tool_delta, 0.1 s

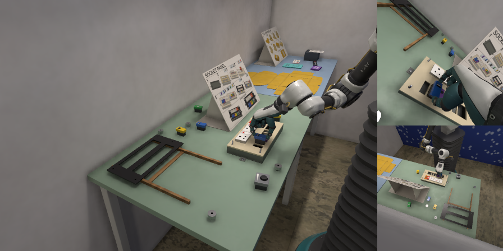R 270 522 846, 1 100 2, -84 0 54, 24, tips 15 20 124, 17 73 125, 6 45 63, -11 43 56, -22 41 51. Base. Camera 599, -2 48 87, 100 4 0

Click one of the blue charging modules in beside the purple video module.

R498499500500500500485t502529492i502472491m500499500r500500500l500500500 B500500500
